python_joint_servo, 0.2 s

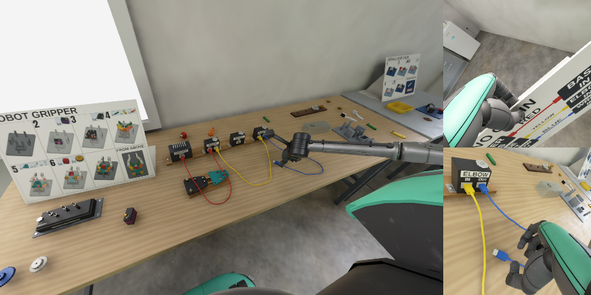R joints 63 87 -88 113 34 -64 109, 420 -463 26, 8 5 -100, 52 -85 0, 13, tips 18 28 106, 18 67 107, 7 44 74, -10 40 66, -22 39 59. L joints 97 140 -56 113 86 -100 32, 104 623 380, -7 -14 -99, -45 -88 15, 0, tips 13 -38 124, 17 -51 125, 4 -51 124, -13 -49 122, -27 -53 109. Torso joints 295. Base. Camera 111 -32 534, 66 -29 -69, -38 -93 3
right.servo_j([1.092, 1.511, -1.541, 1.973, 0.592, -1.119, 1.904])
right.gripper.move(0.013)
right.move_thumb(0.018, 0.028, 0.106)
right.move_index(0.018, 0.067, 0.107)
right.move_middle(0.007, 0.044, 0.074)
right.move_ring(-0.010, 0.040, 0.066)
right.move_little(-0.022, 0.039, 0.059)
left.servo_j([1.695, 2.444, -0.979, 1.965, 1.494, -1.751, 0.560])
left.gripper.move(0.000)
left.move_thumb(0.013, -0.038, 0.124)
left.move_index(0.017, -0.051, 0.125)
left.move_middle(0.004, -0.051, 0.124)
left.move_ring(-0.013, -0.049, 0.122)
left.move_little(-0.027, -0.053, 0.109)
torso.move(0.295)
base.move(0.000, 0.000, 0.000)

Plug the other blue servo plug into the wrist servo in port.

right.servo_j([1.086, 1.509, -1.545, 1.966, 0.585, -1.107, 1.907])
right.move_thumb(0.018, 0.027, 0.106)
right.move_ring(-0.010, 0.040, 0.065)
right.move_little(-0.021, 0.039, 0.059)
left.servo_j([1.693, 2.443, -0.975, 1.964, 1.495, -1.753, 0.560])
left.move_thumb(0.015, -0.058, 0.117)
left.move_index(0.020, -0.035, 0.118)
left.move_middle(0.004, -0.048, 0.123)
left.move_ring(-0.012, -0.047, 0.121)
